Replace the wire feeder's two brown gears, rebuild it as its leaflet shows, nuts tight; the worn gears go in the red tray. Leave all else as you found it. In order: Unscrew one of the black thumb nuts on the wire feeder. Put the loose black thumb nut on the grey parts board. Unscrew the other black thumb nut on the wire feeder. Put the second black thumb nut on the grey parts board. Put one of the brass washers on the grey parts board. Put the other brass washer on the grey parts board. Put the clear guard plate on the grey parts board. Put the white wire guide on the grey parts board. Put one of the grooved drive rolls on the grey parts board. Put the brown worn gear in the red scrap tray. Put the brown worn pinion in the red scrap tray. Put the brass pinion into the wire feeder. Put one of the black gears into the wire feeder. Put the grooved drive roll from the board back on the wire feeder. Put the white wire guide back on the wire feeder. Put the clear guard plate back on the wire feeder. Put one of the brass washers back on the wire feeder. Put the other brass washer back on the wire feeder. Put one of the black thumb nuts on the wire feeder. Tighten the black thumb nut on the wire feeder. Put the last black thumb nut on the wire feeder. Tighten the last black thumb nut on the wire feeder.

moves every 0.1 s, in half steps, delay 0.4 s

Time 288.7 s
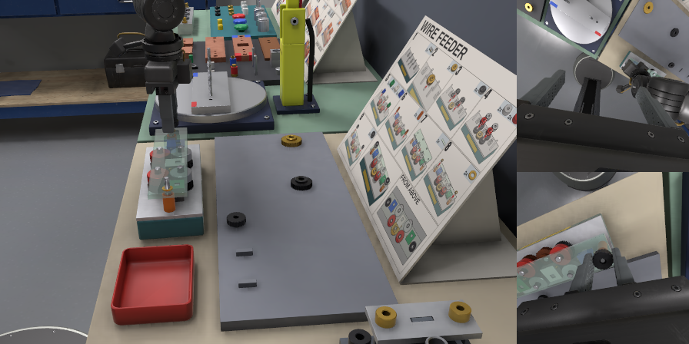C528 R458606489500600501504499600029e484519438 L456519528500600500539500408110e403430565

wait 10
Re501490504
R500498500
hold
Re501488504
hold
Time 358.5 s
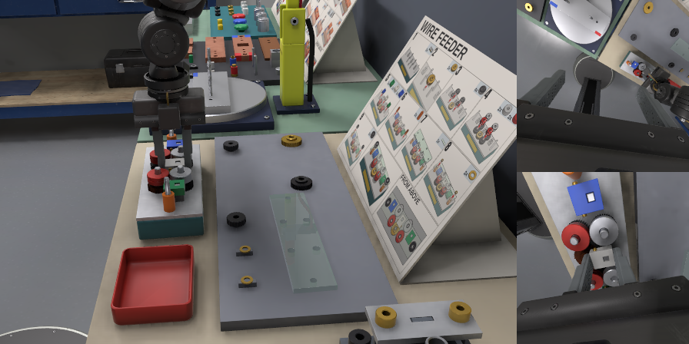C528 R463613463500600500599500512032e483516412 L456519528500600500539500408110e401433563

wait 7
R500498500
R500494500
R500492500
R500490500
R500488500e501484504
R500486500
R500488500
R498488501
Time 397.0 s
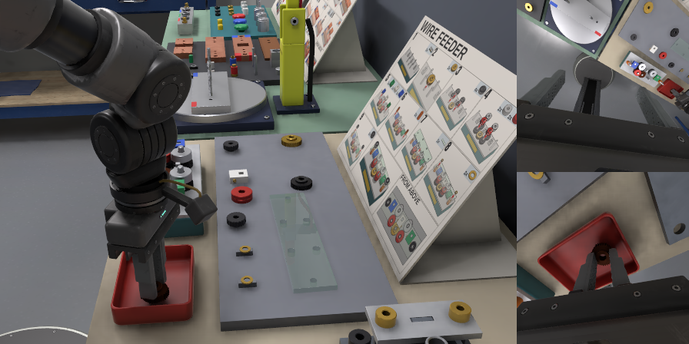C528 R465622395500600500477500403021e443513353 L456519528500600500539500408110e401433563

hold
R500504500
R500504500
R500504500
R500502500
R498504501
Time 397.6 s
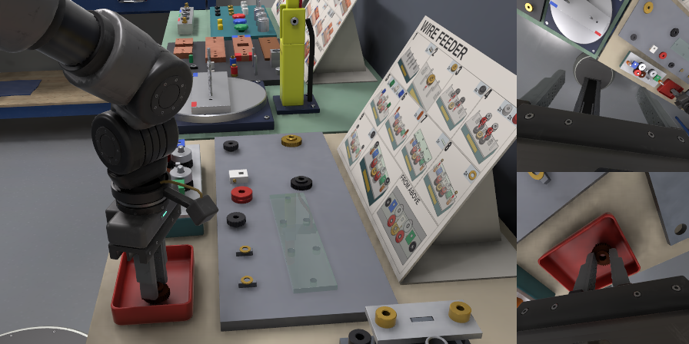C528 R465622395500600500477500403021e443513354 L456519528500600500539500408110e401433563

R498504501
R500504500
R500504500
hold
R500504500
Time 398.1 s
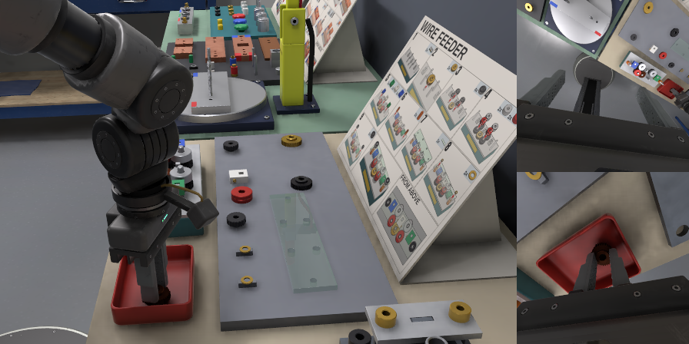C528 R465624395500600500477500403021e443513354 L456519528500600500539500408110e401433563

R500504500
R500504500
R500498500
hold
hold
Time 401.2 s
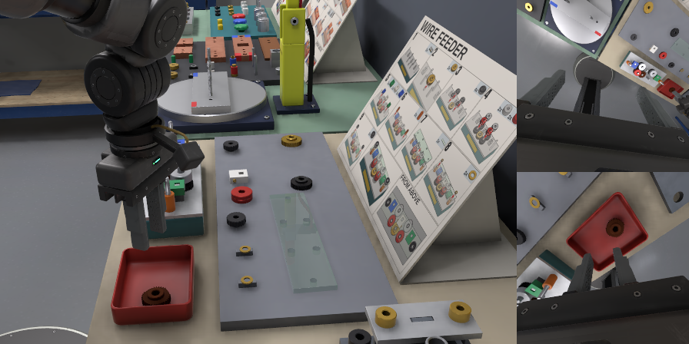C528 R463606406501600500458500409035e445510355 L456519528500600500539500408110e401433563

R490484567500534500500
R491484565500534500500
R491490563501534502500e554490568
R490494561501534502500
R493498558500534500500e549490572
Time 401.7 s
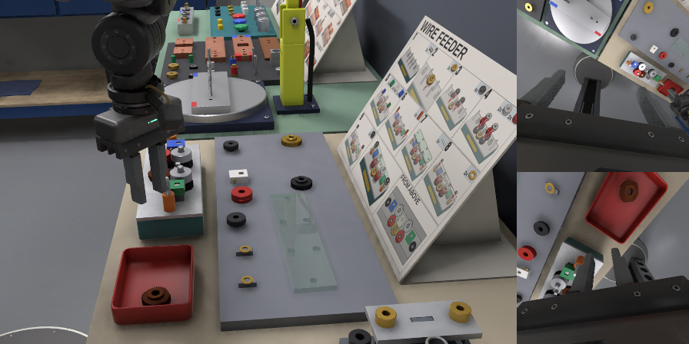C528 R461601423501600500433500425027e460509367 L456519528500600500539500408110e401433563

R492502556500534500503
R492500556500534500500
R490500556500534500500
R492502556500534500496
R494504555500532500500
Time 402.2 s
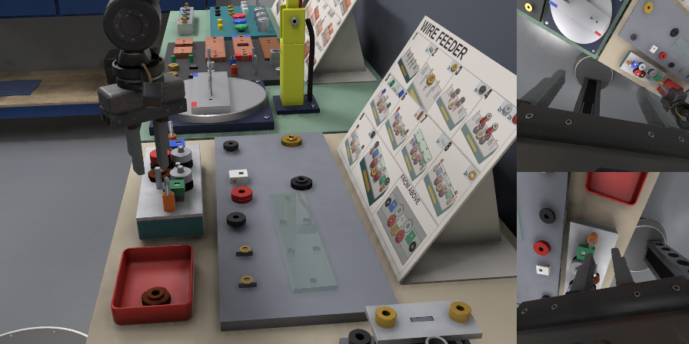C528 R459599438500600500414500449027e473507385 L456519528500600500539500408110e401433563

R493510558501530502500e525500572
R494518560501528502500
R495532553500522500500
R495544544500516500500
R496540525502510499500
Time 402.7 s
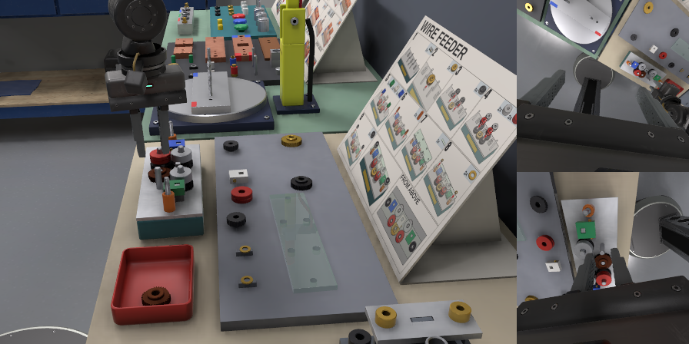C528 R457600453500600500403500476025e481508403 L456519528500600500539500408110e401433563

R498530507
R499516498
hold
hold
hold
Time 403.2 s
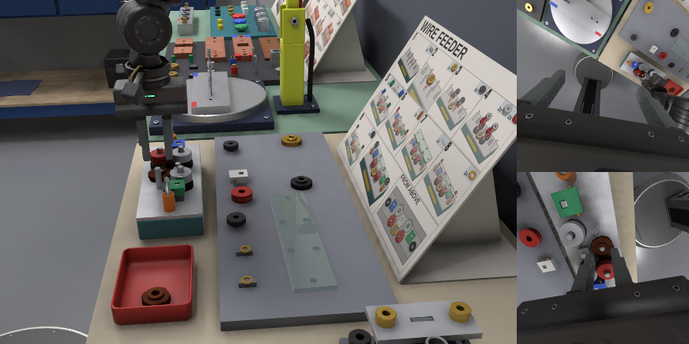C528 R457609462500600500401500489025e483515414 L456519528500600500539500408110e401433564

hold
hold
hold
hold
hold
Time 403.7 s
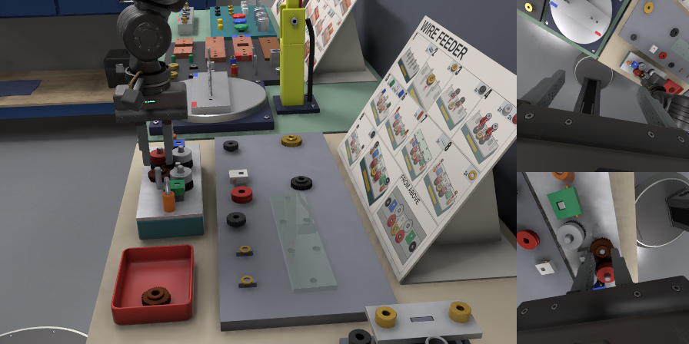C528 R457610462500600500401500488025e483515414 L456519528500600500539500408110e401433564

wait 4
R500502500
hold
R498504501
R498504501
R500504500
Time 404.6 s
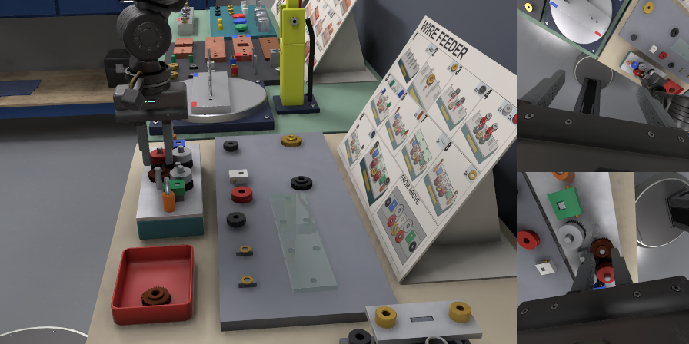C528 R457610462500600500401500488025e483515414 L456519528500600500539500408110e401433564

R500504500
R500504500
R500504500
R500504500
R500504500
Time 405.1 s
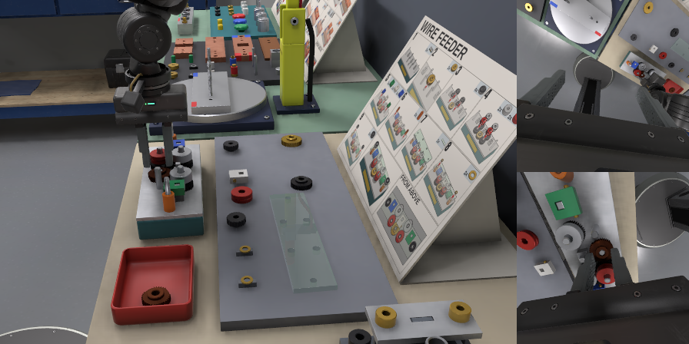C528 R457611462500600500401500488025e483516414 L456519528500600500539500408110e401433564

R500504500
R500504500
R500504500
R500504500
R500504500
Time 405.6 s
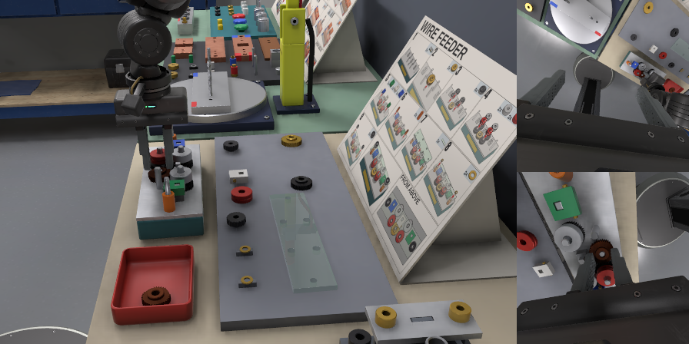C528 R457612462500600500401500488025e483517414 L456519528500600500539500408110e401433564

R498504501
R498504501
R498504501
R500504500
R500504500
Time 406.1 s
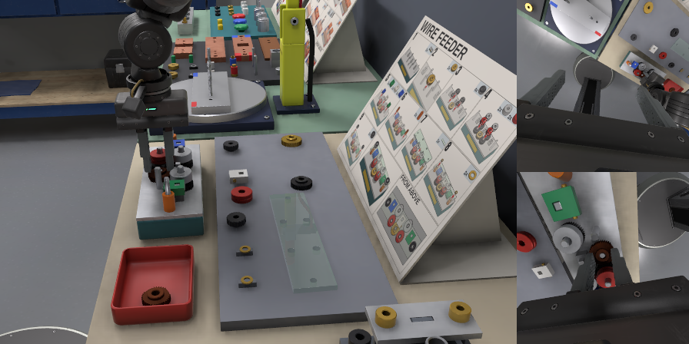C528 R457613462500600500401500488025e483518414 L456519528500600500539500408110e401433564

R500504500
R500504500
hold
R500500500
hold
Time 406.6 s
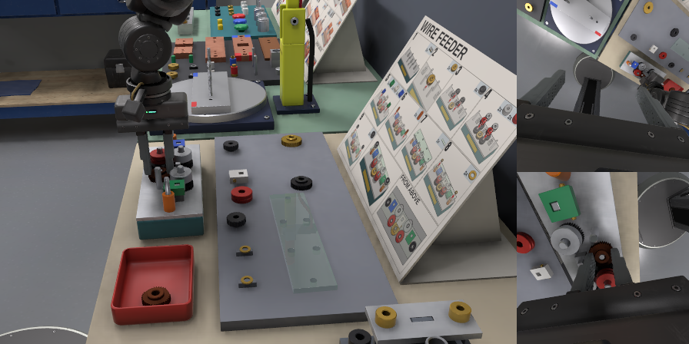C528 R457614462500600500401500488025e483519414 L456519528500600500539500408110e401433564

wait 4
R500500500500500500496
hold
R500500500500500500496
hold
hold
hold
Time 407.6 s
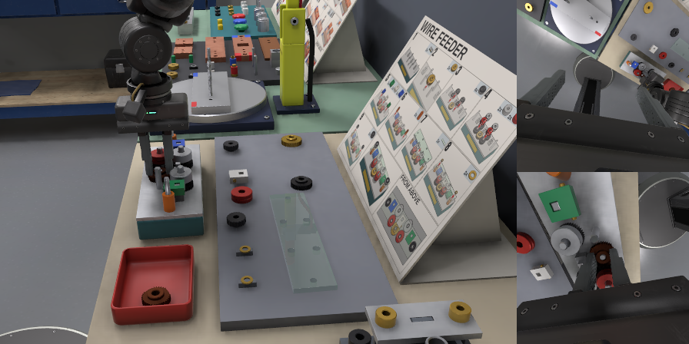C528 R457615462500600500401500488022e483519414 L456519528500600500539500408110e401433564

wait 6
R500498500
hold
R500496500
hold
R498494501
R498494501
R500494500
R500496500
R500496500
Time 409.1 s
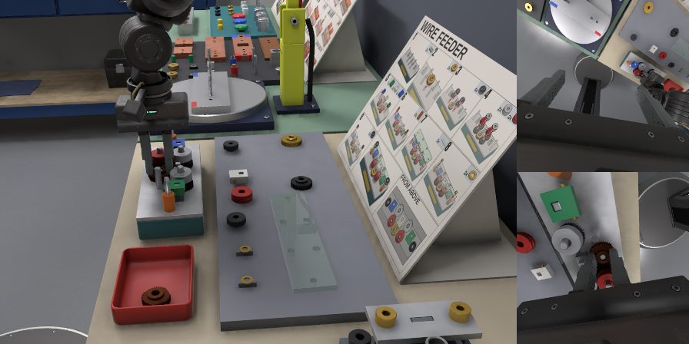C528 R457614462500600500401500489021e483519414 L456519528500600500539500408110e401433564

R500496500
R500494500
hold
R500496500
R500496500
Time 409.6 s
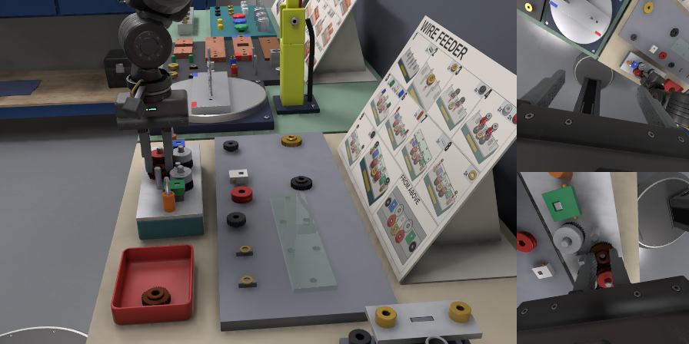C528 R457613462500600500401500488021e483518414 L456519528500600500539500408110e401433564

R500496500
R500496500
hold
hold
hold
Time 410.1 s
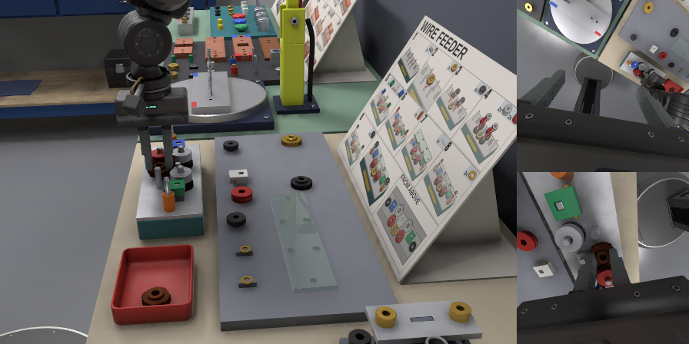C528 R457612462500600500401500488021e483517413 L456519528500600500539500408110e401433564

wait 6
R498498501
R498494501
R500490500
R500488500
R500488500
R500488500
R500488500
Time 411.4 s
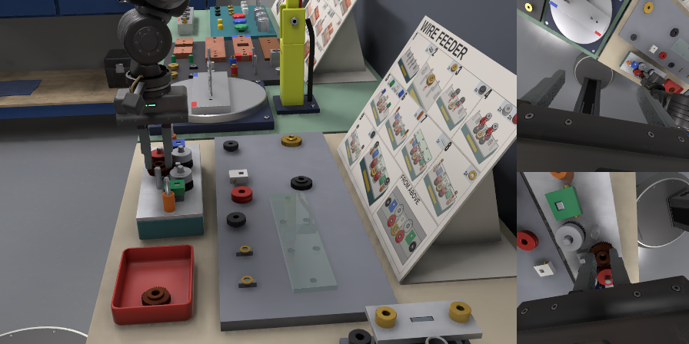C528 R457611462500600500401500489021e483516414 L456519528500600500539500408110e401433564

R498488501
R498488501
R498488501
R500492500
R500494500
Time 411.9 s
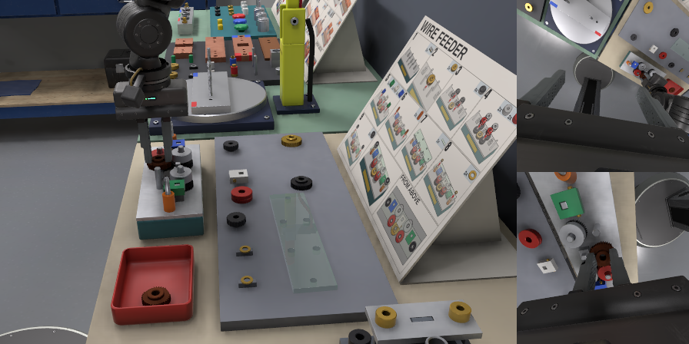C528 R457608462500600500401500488021e483514413 L456519528500600500539500408110e401433564

hold
hold
hold
R500490500
R499478496
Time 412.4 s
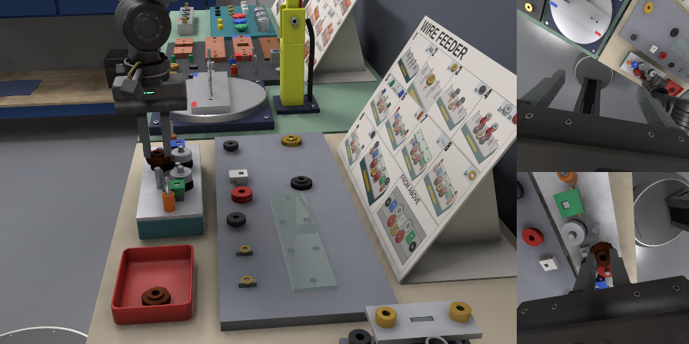C528 R457606462500600500401500488021e483513413 L456519528500600500539500408110e401433564

R501468480e500456487
R504466463 Le500500500
R505470443
R507476432
R507492423
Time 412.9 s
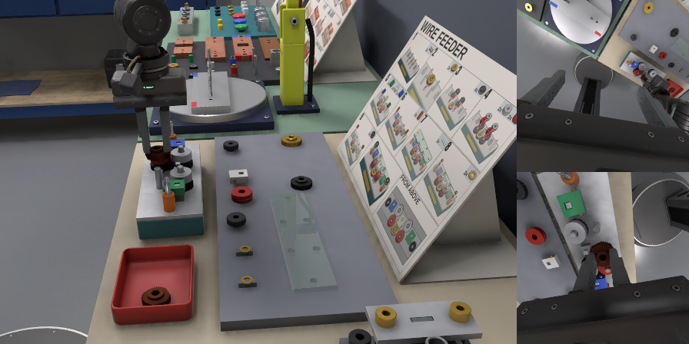C528 R457603460500600500401500489021e484509412 L456519528500600500539500408110e401433563

R509494423
R509498423498500501500e454494408
R510500422
R510502422
R509508425
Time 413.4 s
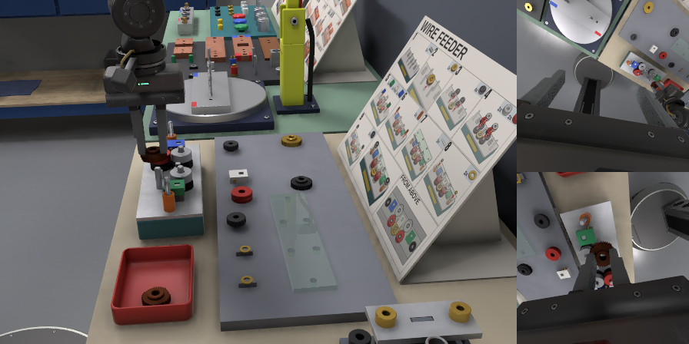C528 R459598443500600501401500488021e476504391 L456519528500600500539500408110e401433564

R510520426
R511532430
R512538432
R511540437
R509548448
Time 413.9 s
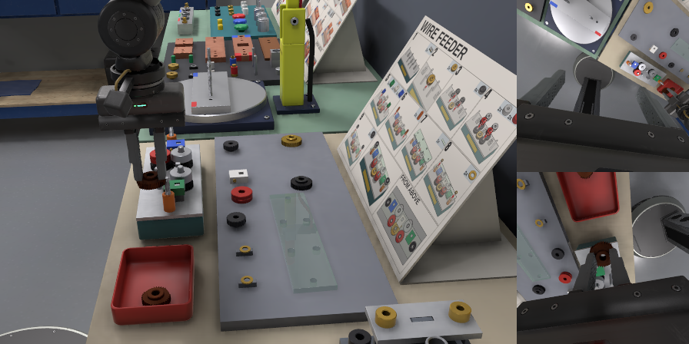C528 R461600424500600500401500488021e461505369 L456519528500600500539500408110e401433564

R506556462
R505564477
R502564489
R499550498
R498532501
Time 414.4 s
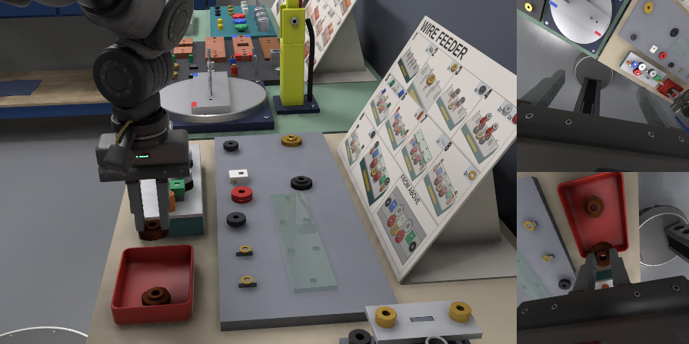C528 R463612409499600500401499488021e451510359 L456519528500600500539500408110e401433564

R499514503
hold
R500498500
hold
hold
